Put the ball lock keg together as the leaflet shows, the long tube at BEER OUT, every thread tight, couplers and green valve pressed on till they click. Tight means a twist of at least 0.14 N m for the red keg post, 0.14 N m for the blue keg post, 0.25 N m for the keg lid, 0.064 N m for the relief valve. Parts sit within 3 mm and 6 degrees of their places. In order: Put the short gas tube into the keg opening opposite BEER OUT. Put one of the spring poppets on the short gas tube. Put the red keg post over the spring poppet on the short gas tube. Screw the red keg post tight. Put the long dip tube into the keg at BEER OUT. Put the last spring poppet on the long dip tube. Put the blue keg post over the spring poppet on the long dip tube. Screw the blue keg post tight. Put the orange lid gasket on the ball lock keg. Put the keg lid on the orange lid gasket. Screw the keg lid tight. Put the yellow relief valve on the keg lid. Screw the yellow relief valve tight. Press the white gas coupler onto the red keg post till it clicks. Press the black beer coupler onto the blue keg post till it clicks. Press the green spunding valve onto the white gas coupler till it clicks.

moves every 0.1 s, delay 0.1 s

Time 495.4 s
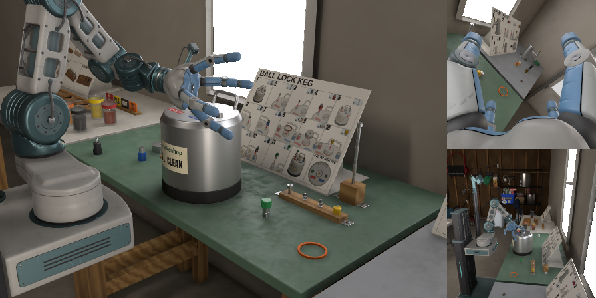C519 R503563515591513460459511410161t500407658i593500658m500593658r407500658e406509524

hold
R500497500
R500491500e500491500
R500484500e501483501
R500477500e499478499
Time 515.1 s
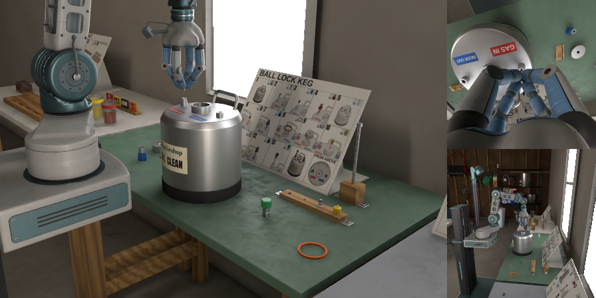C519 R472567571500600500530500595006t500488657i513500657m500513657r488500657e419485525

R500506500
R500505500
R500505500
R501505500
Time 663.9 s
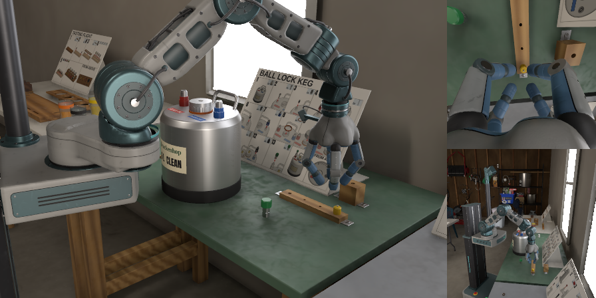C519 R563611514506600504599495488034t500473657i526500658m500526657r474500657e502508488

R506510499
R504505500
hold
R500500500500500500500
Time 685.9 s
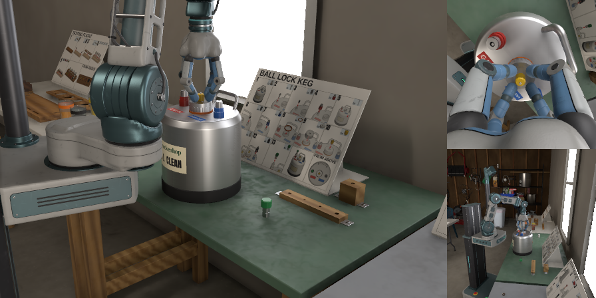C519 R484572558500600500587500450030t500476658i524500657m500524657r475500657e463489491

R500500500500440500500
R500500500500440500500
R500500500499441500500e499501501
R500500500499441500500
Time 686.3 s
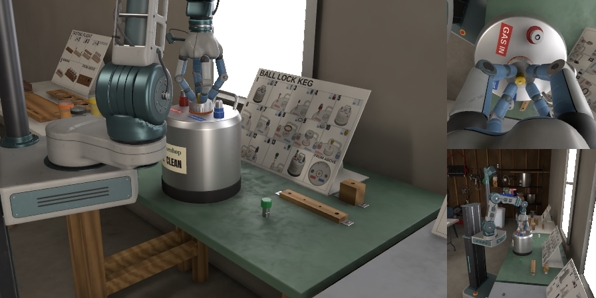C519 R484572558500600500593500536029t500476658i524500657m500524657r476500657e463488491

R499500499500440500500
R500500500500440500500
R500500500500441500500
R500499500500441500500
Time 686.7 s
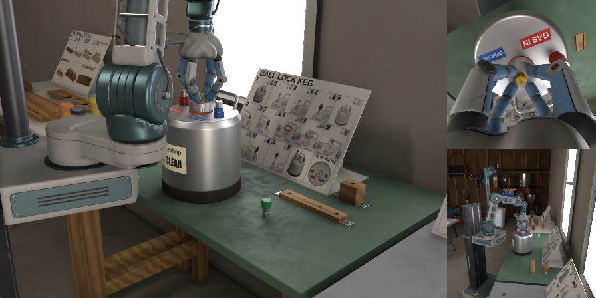C519 R484572558500600500532500595029t500476658i524500657m500524657r476500657e463488491

R500500500500440500500
R500500500500440500500
R500500501500440499500
R500500500500441499500
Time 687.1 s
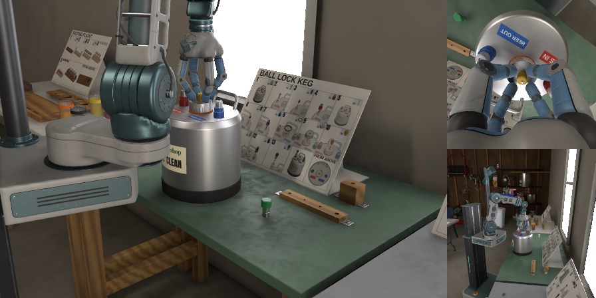C519 R484571558499600500447499585029t500476658i524500657m500524657r476500657e464487491

R500500500500441500500
R500500500500440500500
R500500500500440500500
R500500500500441499500
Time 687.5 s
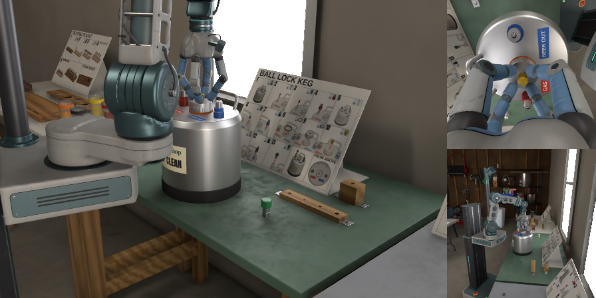C519 R484572558500600500401500513029t500476658i524500657m500524657r476500657e464486492

R500500500500442499500t500506500i495500500m500495500r504500500
R500500500500452500500
R500500500500465500500t500506500m500495500r504500500
R500500500500481500500t500506500i495500500m500495500r505500500
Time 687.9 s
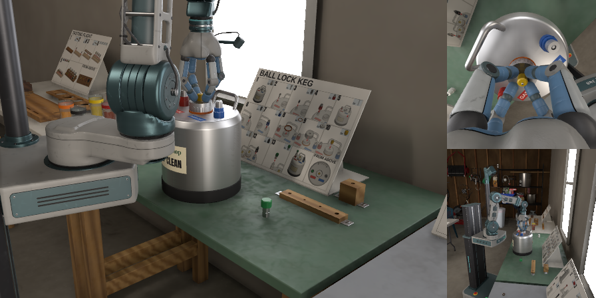C519 R484572558500600500419500441021t500481658i520500657m500521658r479500657e465486492

Rt500506500i495500500m500499500
Rt500506499i495500500m500500499r505500500
Rt500501499i500500499m500501499r505500500
R500500500500502500500t500505497i494500497m500491496r506500497
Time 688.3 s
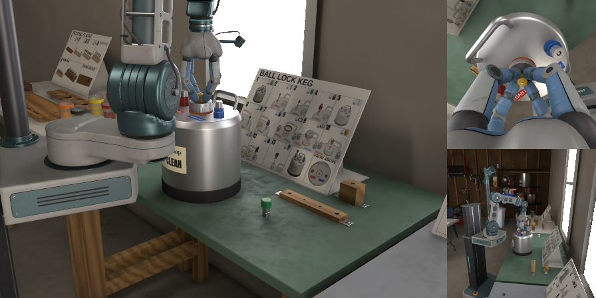C519 R484572558500600500426500433016t500486658i517500658m500521658r482500658e465486492

R500500499500514500500t500509495i487500493m500483493r512500493
R500500499500528500500t500511495i484500492m500482492r514500492e497503499
R500499500500542500500t500511495i484500492m500482492r515500492
R499499500500552500500t500512494i482500491m500480491r516500491
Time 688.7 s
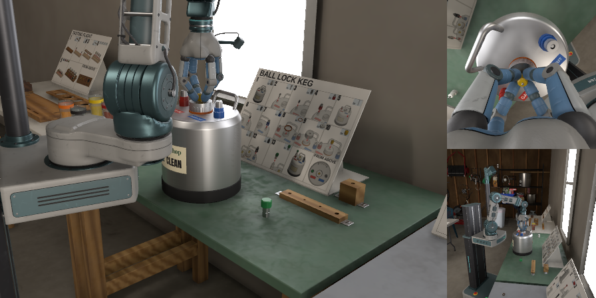C519 R484572558500600500410500456013t500486657i516500657m500519657r484500657e464487492

R500500500500557500500t500514492i481500489m500479489r518500489
R499499501500558500500i480500488m500478488r519500489
R499499501500559500500
R500499502500558500500
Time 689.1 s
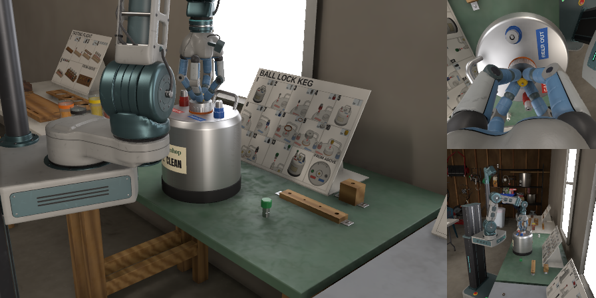C519 R484572558500600500407500537013t500487657i516500657m500518658r484500657e464487492

R500499502500558499500
R500499502500558500500
R500499502501558500500e498503500
R501499502501558500500
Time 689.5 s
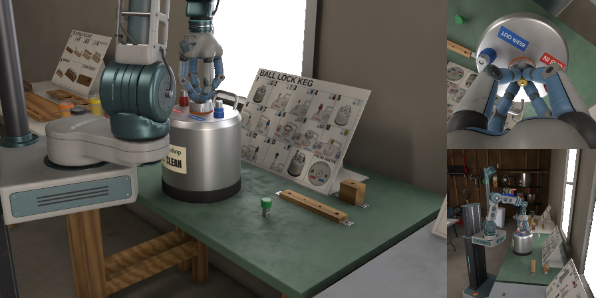C519 R484572558500600499467500595013t500487657i516500657m500518657r484500657e464487492

R501499502500559499500
R501499502500559500500
R502499502501558500500
R502499502501558500500
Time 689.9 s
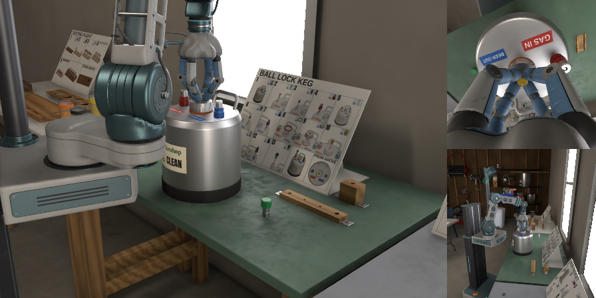C519 R484572558500600500551500586013t500487657i516500657m500518657r484500657e463488492

R502499502500559500500
R503499502500559500500e498504501
R503499501500559500500
R503499501500556500500
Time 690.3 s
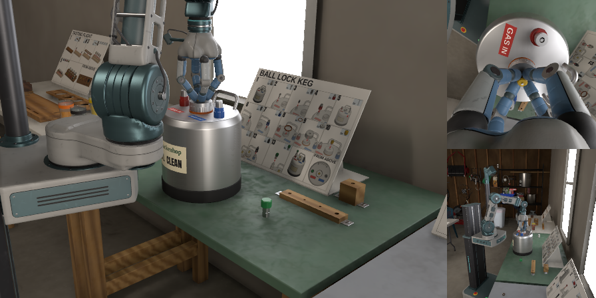C519 R483572558500600500598500518013t500486657i516500657m500518657r484500657e463488492

R503499500500544500500
R503499500501532499500
R503499499501526499500
R503499499500523500500
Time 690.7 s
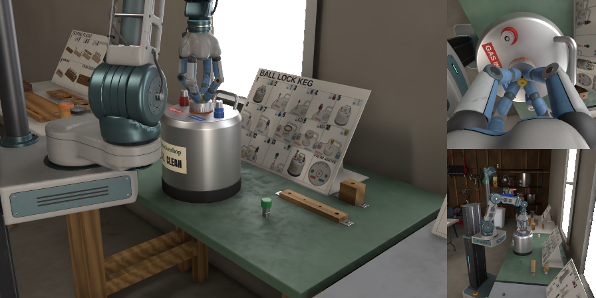C519 R483572558500600500592500460013t500487657i516500657m500518657r484500657e462489492

R503499499500518500500
R501500500500493500500
hold
hold
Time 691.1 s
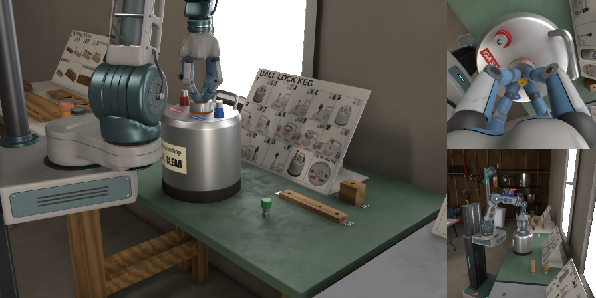C519 R483572558500600500588500453013t500487657i516500657m500518657r484500657e462489492

hold
R501500499
R501500499500500500500t500508496i488500494m500488494r511500494
R501499499500503500500t500501500i499500500m500499500r501500500
R501494500500504500500t500498500i502500500m500502500r498500500
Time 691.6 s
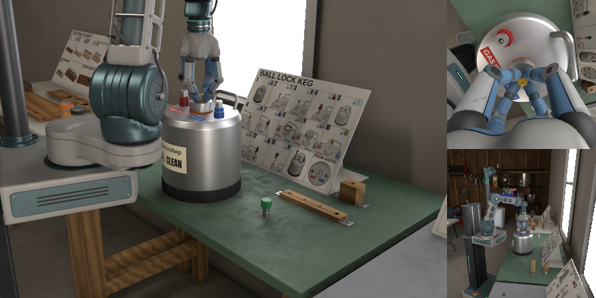C519 R483572558500600500588500453013t500486657i516500657m500518657r484500657e462489492

R501485500t500496500i504500500m500504500r496500500
R498475507504500499500t500500499i500500499m500500499r500500499
R492470521510499497500t500495500i503500500m500503500r497500500
R488473535516499496500t500486500i512500500m500512500r488500500
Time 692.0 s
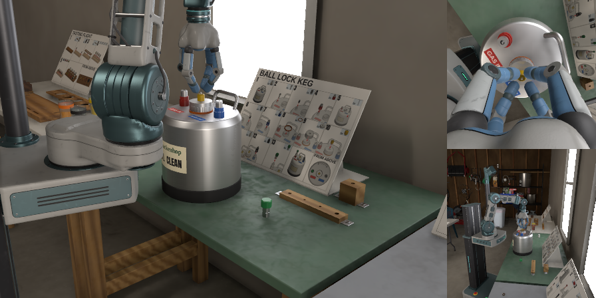C519 R483564561501600504587501450019t500484657i519500657m500521657r481500657e462488490

R485482544521498496500m500510500
R484491549520498498500t500490500
R483499551513498499500
R484507552507497500500
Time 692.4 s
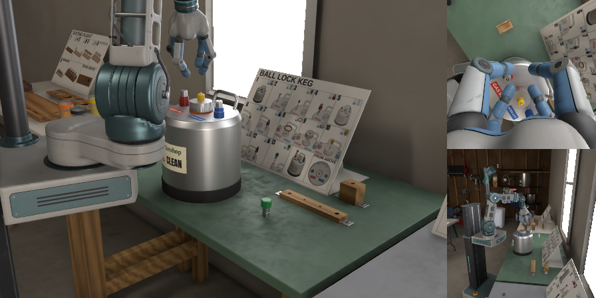C519 R476558580505595530588510453042t500470657i530500657m500531658r470500657e460487489

R484513553504497501500e504512541
R485516550503497502500
R485520549503498501500
R486523549502498501500
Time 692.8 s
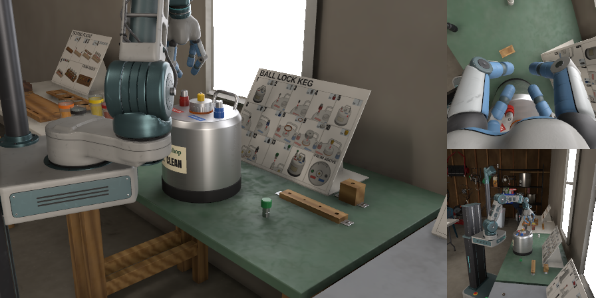C519 R469563602502594535589514457043t500469658i531500657m500531657r469500657e462491506

R485526548502497500500
R486527546503497500500
R486529545503498500500
R487531544502498500500
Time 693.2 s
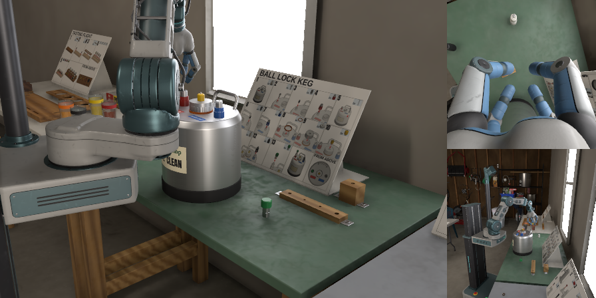C519 R463573622500593537591515461043t500469658i531500657m500531657r469500657e463498525

R487533544502497500500e497528542
R487533543502497500500
R488534541
R488535542499498500500
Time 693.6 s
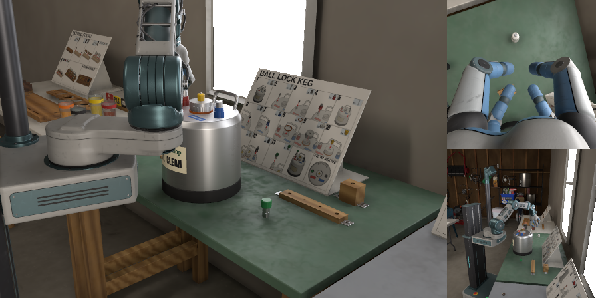C519 R457587640499592538592516464043t500469658i531500657m500531657r469500657e461509543

R488537542495498499500
R488537541490498498500
R489536539484498497500
R490532534484499497500e480542565
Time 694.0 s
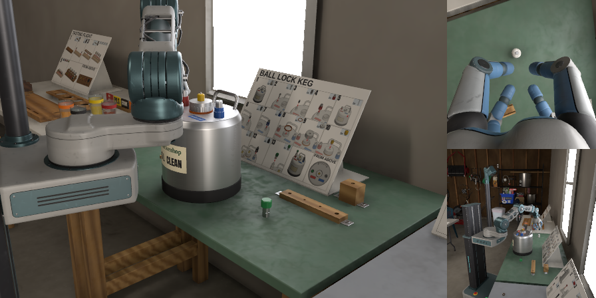C519 R452602658499596527593511465043t500469658i531500657m500531657r469500657e458522566

R491526526488500498500
R495517516494500499500
R498509509
R499505504
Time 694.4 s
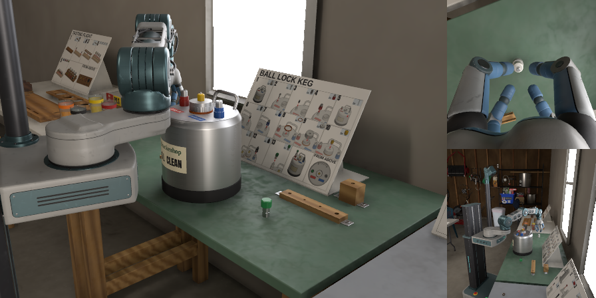C519 R448611667501599512593503464043t500469658i531500657m500531657r469500657e451536587

hold
hold
R500500500500500500500
hold
